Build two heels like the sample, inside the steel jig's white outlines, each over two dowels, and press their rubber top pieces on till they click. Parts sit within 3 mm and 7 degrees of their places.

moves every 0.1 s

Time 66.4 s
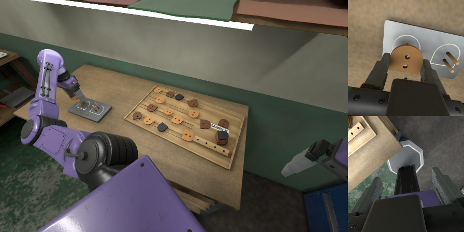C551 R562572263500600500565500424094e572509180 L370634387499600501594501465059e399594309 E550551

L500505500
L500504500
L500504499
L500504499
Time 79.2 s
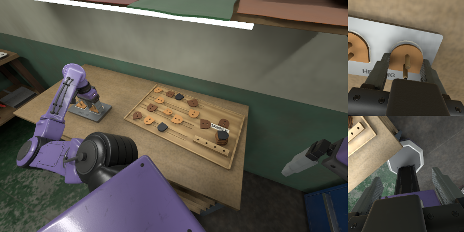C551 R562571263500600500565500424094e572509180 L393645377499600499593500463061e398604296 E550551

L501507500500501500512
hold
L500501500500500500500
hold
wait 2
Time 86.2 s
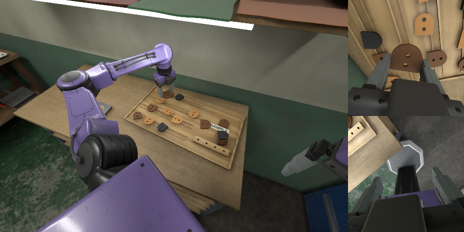C551 R562572263500600500565500424094e572509180 L484629391502600500421502439056e419579339 E550551

L406501493499462502500
L405502493499458502500
L405503493499455502500
L405502494499452501500
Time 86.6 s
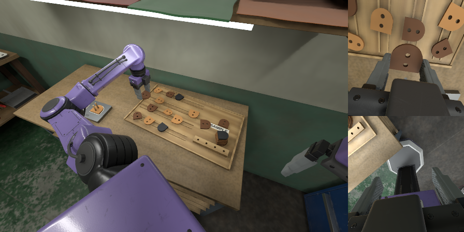C551 R562572263500600500565500424094e572509180 L455629389501600500455501411056e406592323 E550551

L405500495499449501500
L405500496499447501500e482506465
L405500497499445501500e486504470
L406500497499445501500
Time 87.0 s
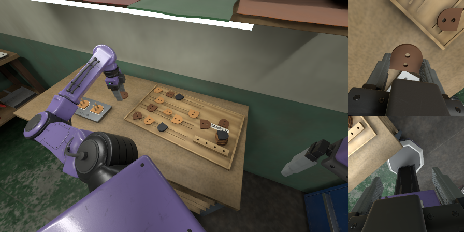C551 R562572263500600500565500424094e572509180 L425629388501600500510500400056e400594311 E550551

L408499496499445501500
L413499496499448501500
L418499496500452501500e495494492
L426500497500457501500e498496497
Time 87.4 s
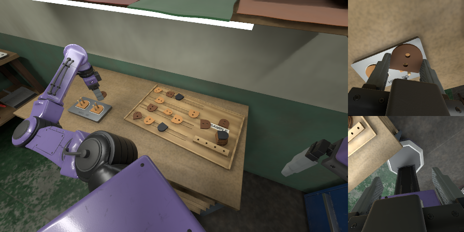C551 R562572263500600500565500424094e572509180 L397629387502600499563498422056e397593306 E550551

L434500498500463501500e500496502
L443502498500469501500e501496505
L451504498500474501500
L460507498500479501500
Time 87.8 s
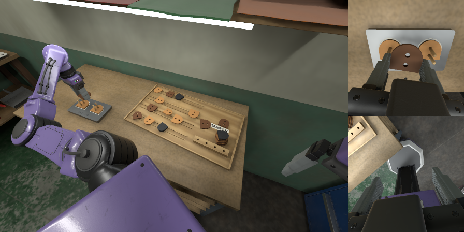C551 R562571263500600500565500424094e572509180 L378630386502600500587498451056e397591307 E550551

L469509498500484501500
L479509499500490501500
L489509499
hold
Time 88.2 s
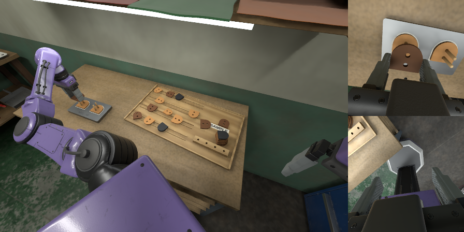C551 R562572263500600500565500424094e572509180 L370633386502600500593498463056e398591309 E550551

hold
hold
L500500500
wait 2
L500501501
L500503501
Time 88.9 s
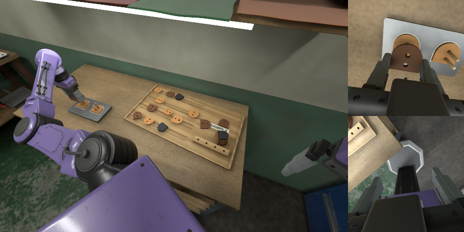C551 R562572263500600500565500424094e572509180 L370634386501600500593499464056e398591308 E550551

L500504501
L500504500
L500503500
L499503500
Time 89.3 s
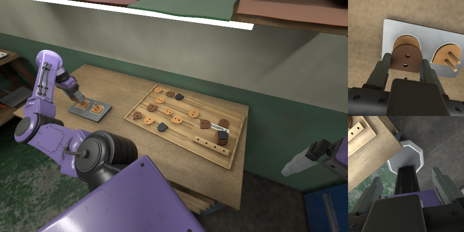C551 R562572263500600500565500424094e572509180 L370635386501600500593499464056e398592309 E550551

L500504500
L500504500
hold
hold
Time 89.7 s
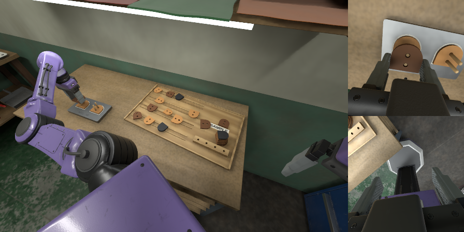C551 R562572263500600500565500424094e572509180 L370636386501600500593499464056e398592309 E550551

hold
hold
L500506499
L500513499
L500521499e502509498
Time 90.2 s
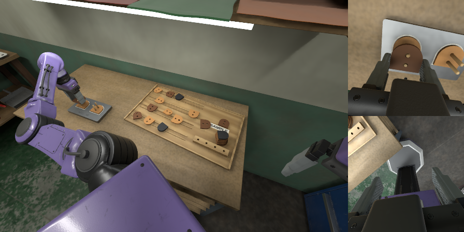C551 R562572263500600500565500424094e572509180 L369638386501600500593499464056e398592308 E550551

L501524500e503511499
L501520500e503510499
L501514500500500500514
L500506500500500500512
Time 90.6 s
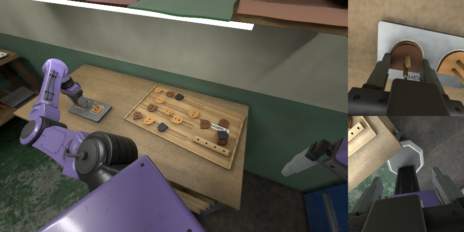C551 R562572263500600500565500424094e572509180 L370645386501600500593499464067e399596308 E550551

hold
hold
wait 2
L500491500
L500481500
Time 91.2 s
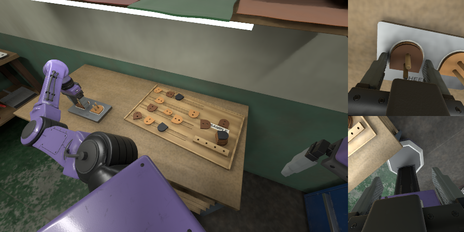C551 R562572263500600500565500424094e572509180 L370645386501600500593499464068e399596308 E550551

L501468499
L505461498500501501503e496488498
L521465496500503501500e495494492
L539475494500507500500e494498485
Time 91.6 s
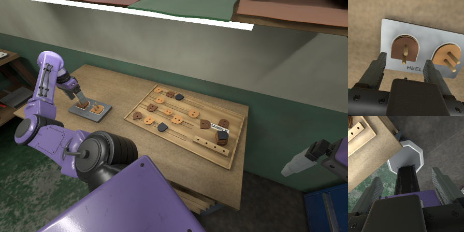C551 R562572263500600500565500424094e572509180 L371634386501600500593499463071e397592308 E550551

L561486490500511500500e492501478
L577493486500514500500e492501476
L587497484499517500500e494500480
L592500483499519499500e496499487
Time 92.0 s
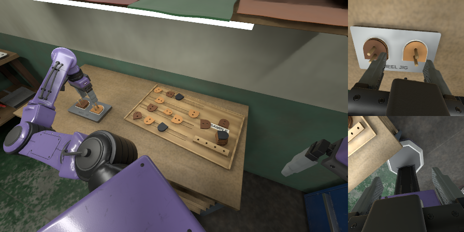C551 R562572263500600500565500424094e572509180 L393630382499600501587501451071e395593300 E550551

L593501481499521499500e498498494
L593501479499522499500e499497499
L592499479499523499500e501495508
L591499481499524499500
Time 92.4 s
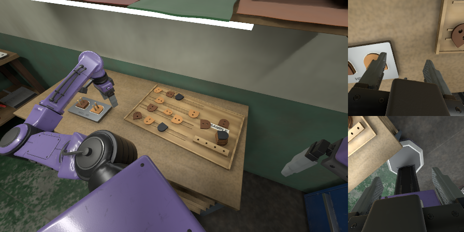C551 R562572263500600500565500424094e572509180 L422630377499600500573501432071e394592299 E550551

L592499483499524498500
L593501483499525499500
L592502482499525499500
L591502481500525499500e520490546
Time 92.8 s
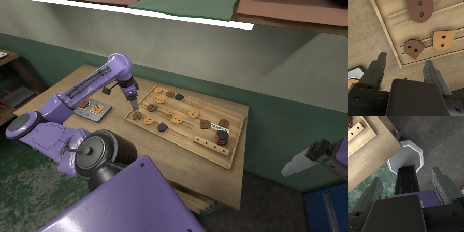C551 R562572263500600500565500424094e572509180 L451630371499600500552500415071e397588309 E550551

L591502481500525499500e526489551
L592502482500524499500
L593502482500524499500
L593501482500523499500
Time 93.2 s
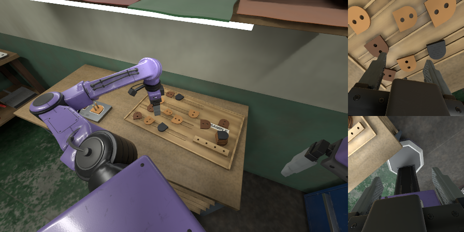C551 R562572263500600500565500424094e572509180 L480631366499600500528500404071e407583326 E550551

L593501482500523499500
L593500482500522499500
L594501482500520499500
L592503483500519499500
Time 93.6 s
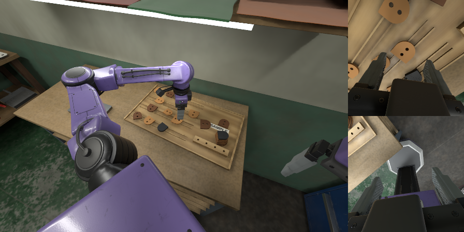C551 R562572263500600500565500424094e572509180 L509631360499600500504500400071e427573345 E550551

L583506485500516499500e576478528
L570508487500513498500e566487518
L551507491500509498500e546494510
L533506494e529497505
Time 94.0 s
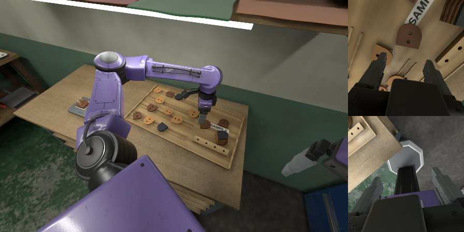C551 R562572263500600500565500424094e572509180 L532633356499600500488500401071e450566352 E550551

L517503497
hold
hold
hold
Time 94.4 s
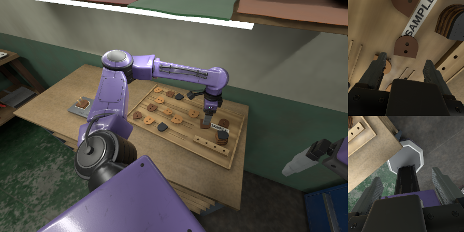C551 R562571263500600500565500424094e572509180 L537634355500600500486500401071e454566353 E550551

hold
L500508500
L499517500
L499529501
L499535501
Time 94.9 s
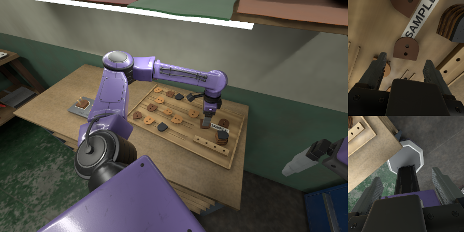C551 R562571263500600500565500424094e572509180 L537638355500600500486500401071e454567353 E550551

L499533501
L500526500
L500515500
hold
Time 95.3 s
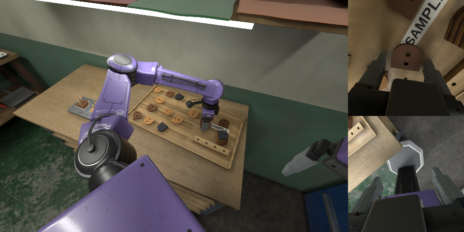C551 R562571263500600500565500424094e572509180 L537647355500600500486500401071e456570353 E550551

hold
L500501500500499500460
L500500500500499500460
L500500500500500500460
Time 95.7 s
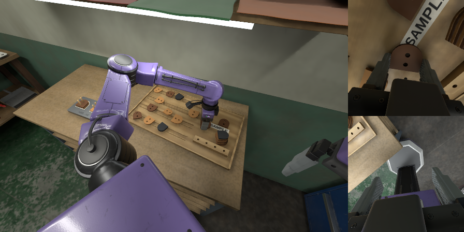C551 R562571263500600500565500424094e572509180 L537648355500600500487500401056e456570353 E550551

L500500500500500500490
L500500500500500500490
L500500500500500500490
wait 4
L500492500e498501500
L500483501
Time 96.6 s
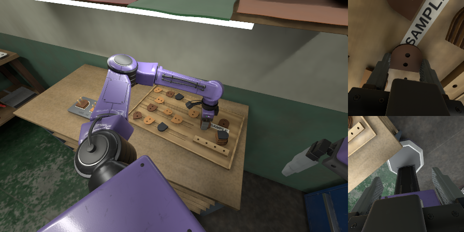C551 R562571263500600500565500424094e572509180 L537647355500600500486500401056e456570353 E550551

L499466500
L498455500
L491454501500499500500
L480462503500498500500
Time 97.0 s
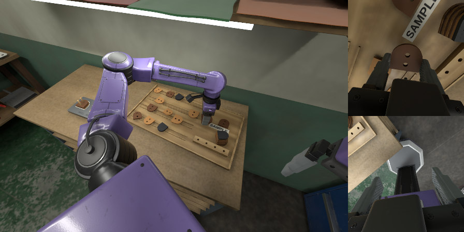C551 R562572263500600500565500424094e572509180 L536636356501600500487500401056e453567353 E550551

L460475508500496500500
L440485513500493501500
L425493516500490501500
L417497517500487501500
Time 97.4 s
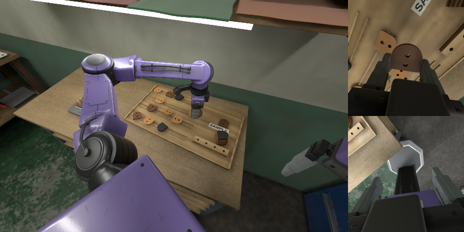C551 R562572263500600500565500424094e572509180 L520629359501600501493501400056e437568349 E550551

L414500517500485501500
L413502517499483501500
L411502517499481501500e439535448
L410501518499478501500
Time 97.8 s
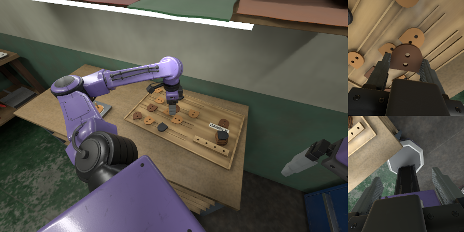C551 R562572263500600500565500424094e572509180 L493629365502600500511500401056e414580335 E550551

L409501518500476501500
L410501518500474501500
L411501518500472501500
L411500518500471501500
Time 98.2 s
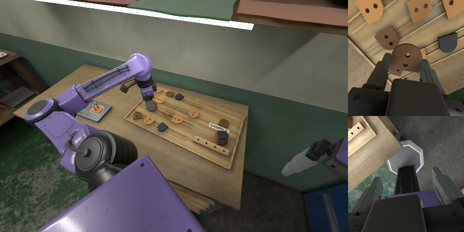C551 R562571263500600500565500424094e572509180 L465629371502600500537500407056e401588317 E550551

L412500519500469501500
L413500519500469501500e488508467
L412500519500468501500e491506473
L411500517500468501500e494506478
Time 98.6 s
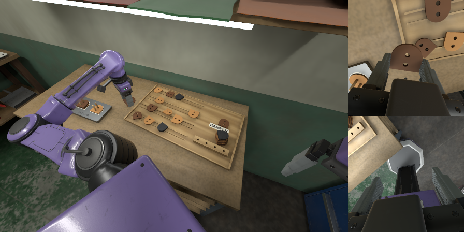C551 R562572263500600500565500424094e572509180 L437629377502600501566499425056e396591305 E550551

L410501517500468501500e496504485
L411502516500470501500e498504490
L420503515500474501500
L433504513500479501500
